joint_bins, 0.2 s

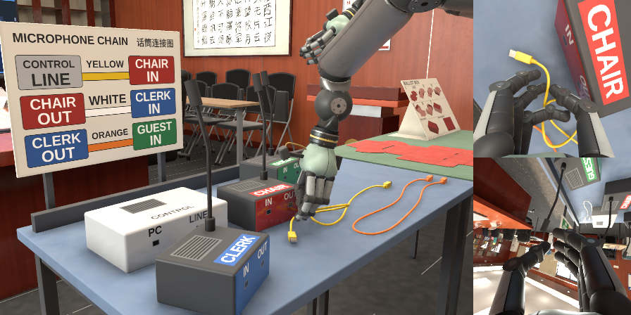R joints 115 47 -101 105 -45 -5 9, 692 -110 1157, 66 45 -60, -69 68 -25, 4, tips 0 -12 145, 23 10 147, 0 10 147, -23 10 147. L joints 99 40 -122 100 -64 -11 -78, 565 277 821, 19 14 -97, 68 -73 3, 0, tips 0 5 142, 23 -27 147, 0 -12 148, -23 20 112. Torso joints 707. Base. Camera 304 1112 1135, 44 -87 -22, -89 -45 0

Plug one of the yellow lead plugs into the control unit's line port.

128 128 128 129 128 128 128 9 128 128 128 128 128 128 128 128 128 128 128 128 128 157 127 152 151 112 111 0 128 128 128 128 128 128 128 128 128 128 128 128 128 128 128 128
